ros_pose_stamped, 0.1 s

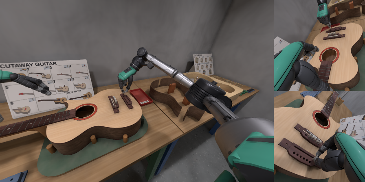R 571 -202 1016, 1 2 -100, -2 100 2, 0, tips 15 41 124, 16 59 126, 6 45 64, -10 42 57, -21 41 52. L 483 154 1102, -6 -27 -96, -53 82 -20, 96, tips 15 12 123, 21 -106 124, 4 -106 125, -13 -107 122, -28 -104 102. Base. Camera 145 -42 1304, 74 -41 -54, -45 -89 6
right_pose: {position: {x: 0.5709, y: -0.2021, z: 1.0157}, orientation: {x: -0.012, y: 1.000, z: 0.009, w: 0.007}}
right_gripper: {position: 0.0000}
right_thumb: {thumb_x: 0.0150, thumb_y: 0.0405, thumb_z: 0.1242}
right_index: {index_x: 0.0156, index_y: 0.0593, index_z: 0.1255}
right_middle: {middle_x: 0.0062, middle_y: 0.0449, middle_z: 0.0641}
right_ring: {ring_x: -0.0097, ring_y: 0.0421, ring_z: 0.0572}
right_little: {little_x: -0.0213, little_y: 0.0413, little_z: 0.0522}
left_pose: {position: {x: 0.4829, y: 0.1543, z: 1.1016}, orientation: {x: 0.270, y: -0.952, z: 0.125, w: 0.066}}
left_gripper: {position: 0.0960}
left_thumb: {thumb_x: 0.0150, thumb_y: 0.0120, thumb_z: 0.1231}
left_index: {index_x: 0.0211, index_y: -0.1057, index_z: 0.1242}
left_middle: {middle_x: 0.0040, middle_y: -0.1062, middle_z: 0.1253}
left_ring: {ring_x: -0.0125, ring_y: -0.1069, ring_z: 0.1215}
left_little: {little_x: -0.0281, little_y: -0.1044, little_z: 0.1022}
base: {forward: 0.0000, left: 0.0000, turn_left: 0.000}

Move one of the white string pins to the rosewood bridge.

right_pose: {position: {x: 0.5712, y: -0.2062, z: 1.0111}, orientation: {x: -0.013, y: 1.000, z: 0.007, w: 0.011}}
right_thumb: {thumb_x: 0.0151, thumb_y: 0.0476, thumb_z: 0.1217}
right_index: {index_x: 0.0168, index_y: 0.0515, index_z: 0.1237}
right_middle: {middle_x: 0.0061, middle_y: 0.0449, middle_z: 0.0639}
right_ring: {ring_x: -0.0098, ring_y: 0.0422, ring_z: 0.0569}
right_little: {little_x: -0.0210, little_y: 0.0409, little_z: 0.0525}
left_pose: {position: {x: 0.4827, y: 0.1542, z: 1.1016}, orientation: {x: 0.270, y: -0.952, z: 0.125, w: 0.066}}
base: {forward: -0.0002, left: 0.0001, turn_left: 0.000}
